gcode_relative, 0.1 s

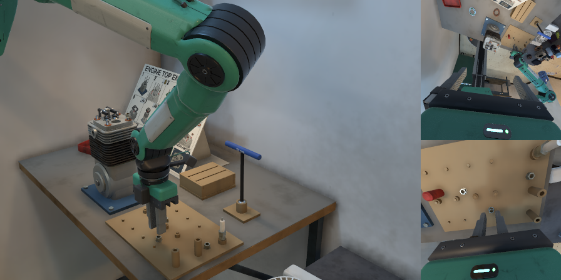R 282 -352 41, 0 0 -100, -21 -98 0, 21. L 603 -61 558, -55 -7 -83, -1 -100 9, 110. Base. Camera -347 -987 610, 74 56 -38, 60 -80 -1

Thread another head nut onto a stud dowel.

T1 G91 G1 X0.4 Y-1.2 Z-5.8
